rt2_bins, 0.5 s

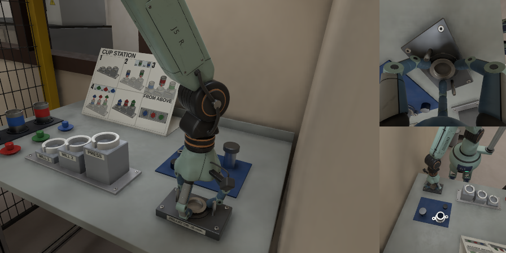R 366 -258 876, 0 0 -100, -44 90 0, 50, tips 0 -34 136, 29 16 134, -27 16 133. Camera -54 -390 1259, 86 32 -40, 36 -93 5

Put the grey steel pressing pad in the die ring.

0 128 129 151 128 128 128 163 128 129 126 128 128 128 126 129 130
